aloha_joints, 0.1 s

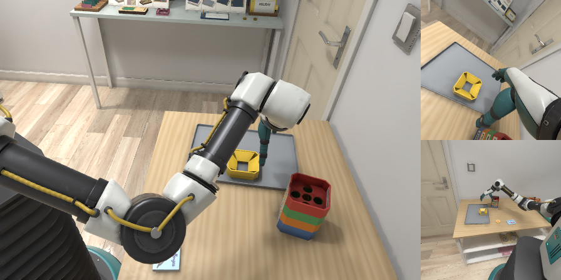R joints 33 53 90 67 -83 -21, 527 -479 149, 1 0 -100, 92 40 1, 96, tips 15 -16 121, 21 109 122, 4 110 124, -13 110 120, -28 108 100. Torso joints 287. Base. Camera -10 -652 632, 64 40 -66, 56 -83 4
[0.572, 0.926, 1.567, 1.171, -1.452, -0.371, 1.00, 0.015, -0.016, 0.121, 0.021, 0.109, 0.122, 0.004, 0.110, 0.124, -0.013, 0.110, 0.120, -0.028, 0.108, 0.100, 0.287, 0.000, 0.000, 0.000]

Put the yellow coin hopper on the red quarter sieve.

[0.570, 0.783, 1.579, 1.043, -1.470, -0.392, 1.00, 0.015, -0.016, 0.121, 0.021, 0.109, 0.122, 0.004, 0.110, 0.123, -0.012, 0.110, 0.120, -0.028, 0.109, 0.099, 0.287, 0.000, 0.000, 0.000]
